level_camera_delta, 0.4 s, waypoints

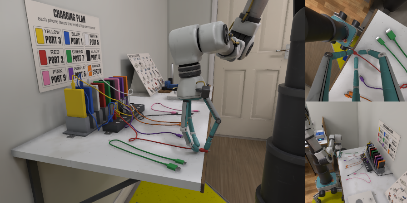R 131 269 524, 15 99 -4, -94 16 30, 19, tips 0 -17 201, 14 8 199, -13 8 200. Base. Camera 286, 0 25 97, 100 2 0

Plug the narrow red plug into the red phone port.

R502502499501500503501t500497498i500500500m500500500 B500500500
